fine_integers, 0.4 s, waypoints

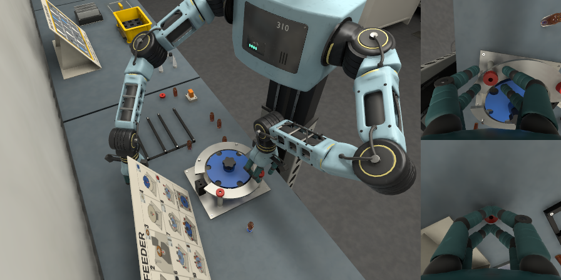R 527 -197 877, 0 1 -100, -82 -57 -1, 0, tips 19 -2 130, 19 6 131, -19 3 130, -19 -5 130. L 244 118 950, -1 0 -100, 99 -17 0, 36, tips 18 26 131, 19 -26 131, -19 -26 131, -19 26 131. Base. Camera 742 396 1753, -46 -47 -76, -70 71 -2
52728,-19659,87710,-27723,14587,43,0,1879,-244,13019,1857,567,13071,-1857,345,13007,-1857,-462,13039,24385,11848,94992,-23971,-20272,75,3618,1828,2615,13124,1857,-2623,13104,-1857,-2610,13099,-1857,2612,13111,0,0,0

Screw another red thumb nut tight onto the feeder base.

52746,-19684,87694,-27728,14590,61,39,1872,368,12713,1857,-553,12518,-1857,-724,12498,-1857,647,12486,24367,11761,94981,-14204,-27995,92,3658,1829,2634,13124,1857,-2615,13110,-1857,-2596,13101,-1857,2597,13112,3,0,0
